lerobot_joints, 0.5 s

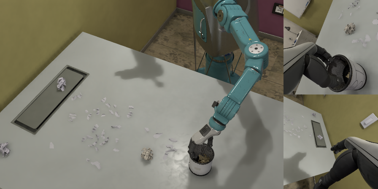R joints 137 0 -69 84 -97 111 -97, 456 59 411, 0 0 -100, 100 0 0, 96, tips 15 -12 123, 21 106 124, 4 106 125. L joints 27 95 -24 55 114 -48 -37, 437 764 121, -3 15 -99, -99 -15 0, 48, tips 15 -15 125, 21 -78 126, 4 -78 125. Torso joints 177. Camera 789 1443 1344, -13 -64 -76, -96 26 -6
{"right_j1.pos": 137.1, "right_j2.pos": -0.2, "right_j3.pos": -68.8, "right_j4.pos": 84.5, "right_j5.pos": -96.9, "right_j6.pos": 110.6, "right_j7.pos": -97.3, "right_grip.pos": 100, "right_thumb_x.pos": 15.0, "right_thumb_y.pos": -11.9, "right_thumb_z.pos": 123.1, "right_index_x.pos": 21.2, "right_index_y.pos": 105.6, "right_index_z.pos": 124.3, "right_middle_x.pos": 4.0, "right_middle_y.pos": 106.2, "right_middle_z.pos": 125.3, "left_j1.pos": 27.3, "left_j2.pos": 94.7, "left_j3.pos": -23.8, "left_j4.pos": 54.7, "left_j5.pos": 114.0, "left_j6.pos": -48.0, "left_j7.pos": -37.5, "left_grip.pos": 50, "left_thumb_x.pos": 15.1, "left_thumb_y.pos": -15.1, "left_thumb_z.pos": 124.5, "left_index_x.pos": 21.3, "left_index_y.pos": -78.4, "left_index_z.pos": 125.6, "left_middle_x.pos": 4.4, "left_middle_y.pos": -78.5, "left_middle_z.pos": 125.0, "t1.pos": 176.6}

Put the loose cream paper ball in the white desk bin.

{"right_j1.pos": 136.1, "right_j2.pos": -0.2, "right_j3.pos": -68.6, "right_j4.pos": 85.0, "right_j5.pos": -97.6, "right_j6.pos": 110.7, "right_j7.pos": -97.2, "right_grip.pos": 100, "right_thumb_x.pos": 15.0, "right_thumb_y.pos": -11.9, "right_thumb_z.pos": 123.1, "right_index_x.pos": 21.2, "right_index_y.pos": 105.6, "right_index_z.pos": 124.3, "right_middle_x.pos": 4.0, "right_middle_y.pos": 106.1, "right_middle_z.pos": 125.3, "left_j1.pos": 49.3, "left_j2.pos": 79.3, "left_j3.pos": -13.0, "left_j4.pos": 58.1, "left_j5.pos": 73.5, "left_j6.pos": -66.6, "left_j7.pos": -16.1, "left_grip.pos": 89, "left_thumb_x.pos": 15.0, "left_thumb_y.pos": 2.5, "left_thumb_z.pos": 124.6, "left_index_x.pos": 21.4, "left_index_y.pos": -96.5, "left_index_z.pos": 125.7, "left_middle_x.pos": 4.4, "left_middle_y.pos": -96.5, "left_middle_z.pos": 125.1, "t1.pos": 179.8}
